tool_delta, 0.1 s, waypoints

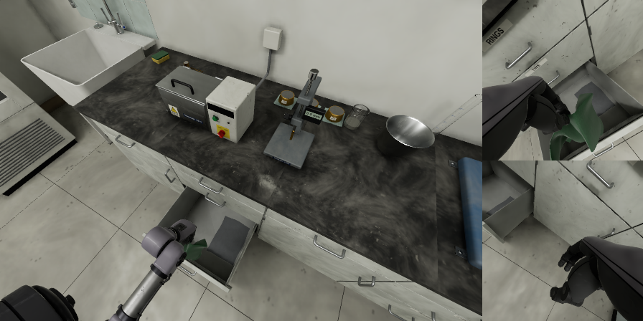R 222 813 -224, -21 90 -38, 43 43 79, 41, tips 15 19 124, 23 75 125, 5 75 125, -11 40 66, -27 38 59. L -218 834 141, -12 97 -21, -47 -24 -85, 0, tips 14 -40 124, 21 -50 125, 5 -48 125, -12 -43 55, -28 -40 51. Base. Head 29 57. Camera 1489, 0 84 54, 100 0 0

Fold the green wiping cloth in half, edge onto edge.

R498500500500500500501t500500501i500500500m500501499r500500500l500500500 L502500501500500500500t508459475i498525486m500520486r500502501l500500500 B488442500
